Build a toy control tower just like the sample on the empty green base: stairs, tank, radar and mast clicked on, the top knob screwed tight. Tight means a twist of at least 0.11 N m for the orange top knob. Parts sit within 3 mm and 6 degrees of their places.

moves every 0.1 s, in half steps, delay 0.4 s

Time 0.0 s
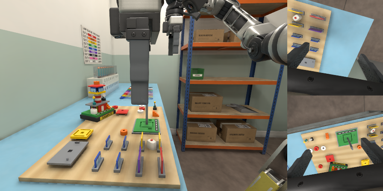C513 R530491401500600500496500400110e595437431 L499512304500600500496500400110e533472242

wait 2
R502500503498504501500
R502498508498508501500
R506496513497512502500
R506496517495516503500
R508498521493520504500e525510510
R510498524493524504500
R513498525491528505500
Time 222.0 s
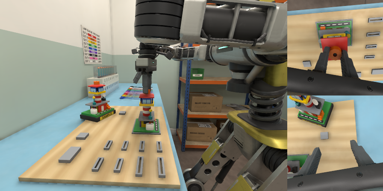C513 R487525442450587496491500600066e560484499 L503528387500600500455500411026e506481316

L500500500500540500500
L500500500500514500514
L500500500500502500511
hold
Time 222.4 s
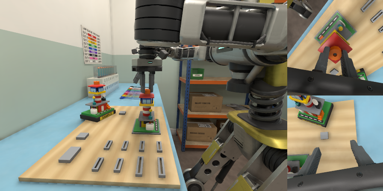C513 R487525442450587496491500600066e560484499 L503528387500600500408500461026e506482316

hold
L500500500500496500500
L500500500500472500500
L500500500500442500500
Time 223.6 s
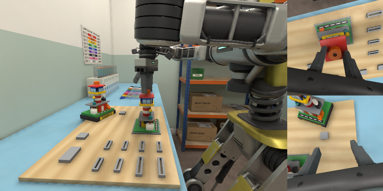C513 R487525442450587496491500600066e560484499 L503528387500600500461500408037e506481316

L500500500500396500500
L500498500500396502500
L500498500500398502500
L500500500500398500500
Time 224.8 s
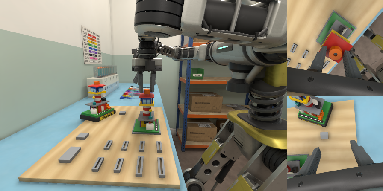C513 R487525442450587496491500600066e560484499 L503528387500600499592500539037e507477316

L500500500500398500500
L500500500500396500500
L500500500500396500500
L500500500500398502500
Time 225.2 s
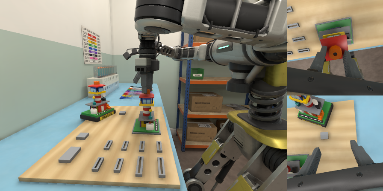C513 R487525442450587496491500600066e560484499 L503528387500600499537501593037e507475315

L498498500500396502500e504480498
L500498500500398500500
L500500500500412500500
L500502502500432500500
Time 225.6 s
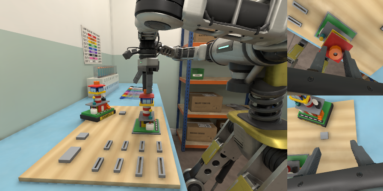C513 R487525442450587496491500600066e560484499 L503528387500600500460501592037e507473315

L502500500500460500500
hold
L500500500
hold
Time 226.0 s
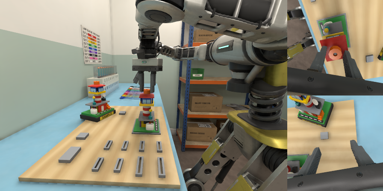C513 R487525442450587496491500600066e560484499 L503528387500600500410500544037e508470315

hold
L498502500
L496502501500500500483
L498502500
hold
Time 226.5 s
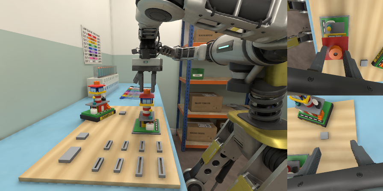C513 R487525442450587496491500600066e560484499 L503528387500600500406500533037e508469316

hold
L500502500500506500500
L500502500500528500500
L500502500500556500500
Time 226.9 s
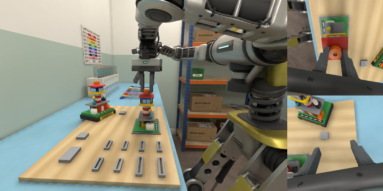C513 R487525442450587496491500600066e560484499 L503528387500600500406500533026e508469316

L498502500500580498500
L498502500500596498500
L500502500500602500500
L500504498500604500500
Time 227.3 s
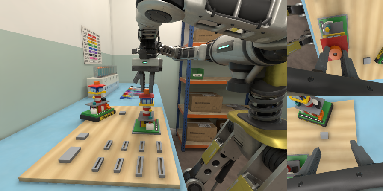C513 R487525442450587496491500600066e560484499 L503528387500600500412500547026e508470316

L500502498500604500500
L498502500498604500500
L498502500498604500500
L500502500498604500500
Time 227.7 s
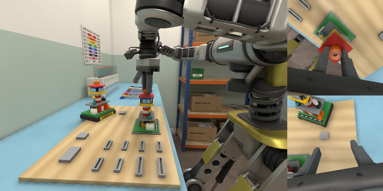C513 R487525442450587496491500600066e560484499 L503528387500600500465500594026e507472315

L500502500498604500500
L498502500498604500500
L498504500500604500500
L498504500500602500500
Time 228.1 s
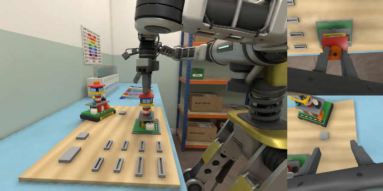C513 R487525442450587496491500600066e560484499 L503528387500600500542500591026e507475315

L498504502498602500500
L498504500500604500500
L500504500500604500500
L500504500500604500500
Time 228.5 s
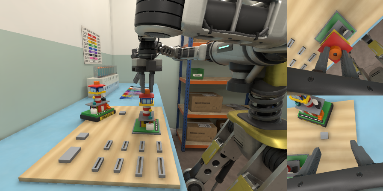C513 R487525442450587496491500600066e560484499 L503528387500600500594500533026e507477315

L500504500500604500500
L500504500500604500500
L500504500500604500500
L500504500500602500500
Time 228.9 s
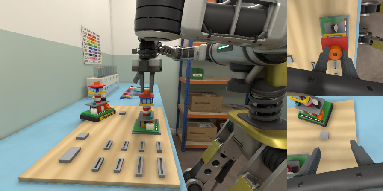C513 R487525442450587496491500600066e560484499 L503528387500600500590500456026e507479315

L500504500500602500500
L500504500500604500500
L500504500498604500500
L500504500498604500500
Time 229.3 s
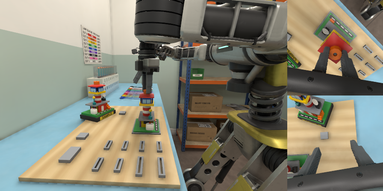C513 R487525442450587496491500600066e560484499 L503528387500600500532500405026e506480315

L500504500500604500500
L500506500500600500500
L500506500500588500500
L500506500500570500500
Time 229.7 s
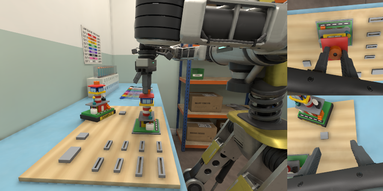C513 R487525442450587496491500600066e560484499 L503528387500600500456500410026e506481316

L500506500500540500500
L500506500500514500514
L500506500500502500511
hold
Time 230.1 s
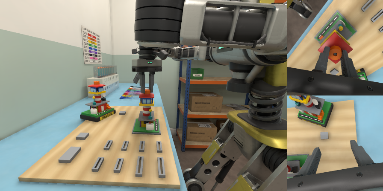C513 R487525442450587496491500600066e560484499 L503528387500600500408500461026e506482316

hold
L500498500500494500500
L500500500500470500500e500490502
L500500502500444500500
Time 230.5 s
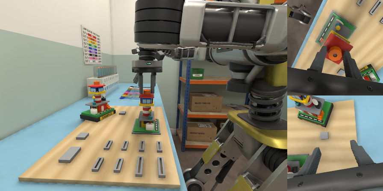C513 R487525442450587496491500600066e560484499 L503529387500600500404500472037e506483316

L500500502500420500500
L498500500500404500500
L498498498500398500500
L500498498500396500500
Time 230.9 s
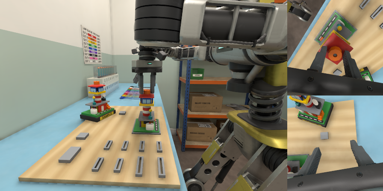C513 R487525442450587496491500600066e560484499 L503529387500600500410500457037e506482316

L500500500500396500500
L500500500500398500500
L500500500500398500500
L500500500500396500500
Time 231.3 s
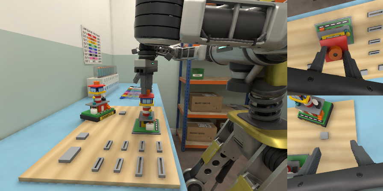C513 R487525442450587496491500600066e560484499 L503529388500600500461500408037e506481316

L498498500500396500500
L498498500500396500500
L500500500500396502500
L502502500500398502500
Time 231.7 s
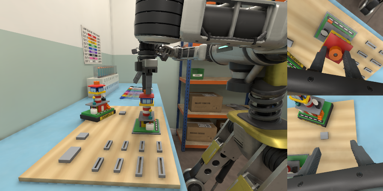C513 R487525442450587496491500600066e560484499 L503529387500600500538500407037e506480316

L500502500500398500500
L500500498500396500500e502486498
L502500500500396500500
L502498500500396500500
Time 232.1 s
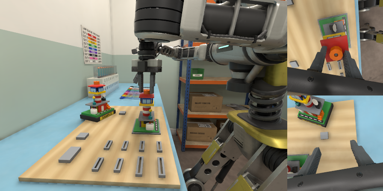C513 R487525442450587496491500600066e560484499 L502529387499600500593500462037e506479316

L500500500500396500500
L500500502500398502500
L500500502500398502500
L500500500500396500500
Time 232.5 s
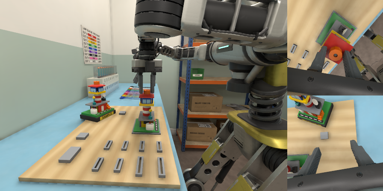C513 R487525442450587496491500600066e560484499 L503529387500600499592500539037e507477316

L500500500502396500500
L500500500500396500500
L502500500500396500500
L500500500500398500500
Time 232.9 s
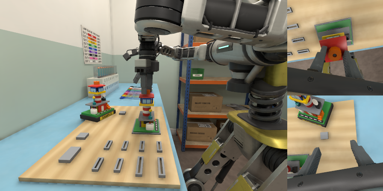C513 R487525442450587496491500600066e560484499 L503529387500600499537501593037e507475316

L500500500500398500500
L498500500500398500500
L498500500500412500500
L498500498500430500500
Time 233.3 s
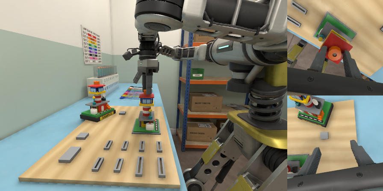C513 R487525442450587496491500600066e560484499 L503529387500600500460500592037e507474316

L500500498500460500500
hold
hold
L502498500500500500500
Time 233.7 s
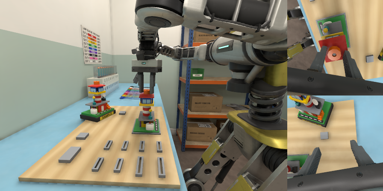C513 R487525442450587496491500600066e560484499 L503529387500600500410500544037e507472316

L504496499500500500483
L502496500
hold
hold
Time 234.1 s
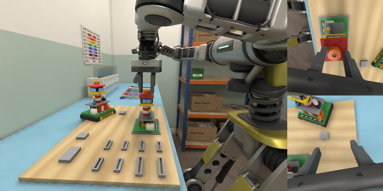C513 R487525442450587496491500600066e560484499 L503529387500600500406500533037e508471315

L500498500500504500500
L500498500500528500500
L502500500500556500500
L502500500500580500500
L500498502500596500500
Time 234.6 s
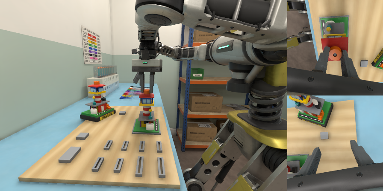C513 R487525442450587496491500600066e560484499 L503529387500600500406500533026e508471315

L500498500500602500500
L500500500500604500500
L500500500500604498500
L500498500500604498500
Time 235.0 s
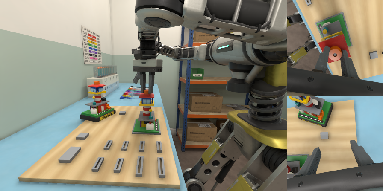C513 R487525442450587496491500600066e560484499 L503529387500600500425500566026e507472315

L502500502500604500500e500500500
L502500502500604500500
L502500502500602500500
L500500500500602500500
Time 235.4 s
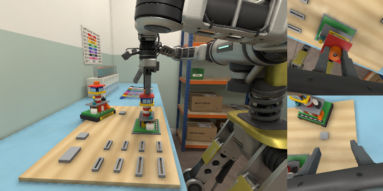C513 R487525442450587496491500600066e560484499 L503529387500600500494500600026e507475315

L500500500500604500500
L500500500500604500500
L500500500500604500500
L500500500500604500500
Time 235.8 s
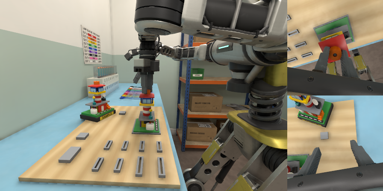C513 R487525442450587496491500600066e560484499 L503529387500600500567501574026e507476315

L500500500498602500500
L500500500498602500500
L500500500500604500500
L500500498500604500500
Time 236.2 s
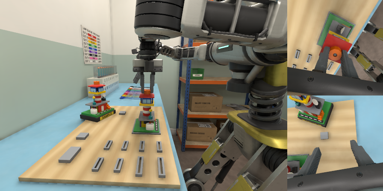C513 R487525442450587496491500600066e560484499 L503529387500600500600500505026e507478315

L500500500500604500500
L500500500500604500500
L500500500500604500500
L500500500500604500500
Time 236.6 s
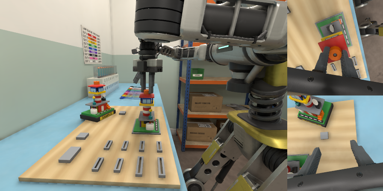C513 R487525442450587496491500600066e560484499 L503529387500600500574500432026e506479316

L500500502500602500500
L500500502500602500500
L500500500500604500500
L500500500500602500500
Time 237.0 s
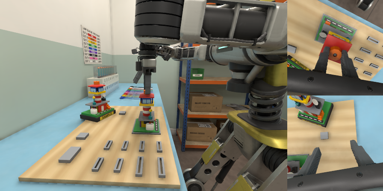C513 R487525442450587496491500600066e560484499 L503529387500600500503500400026e506481316

L500500500500588500500
L500500500500570500500
L500500500500540500500
L500500500500512500514
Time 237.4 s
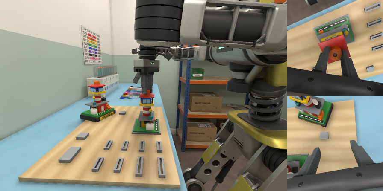C513 R487525442450587496491500600066e560484499 L503529387500600500432500427026e506482316

L500500500500502500511
L500500500500496500500
L500500500500470500500
L500500500500442500500
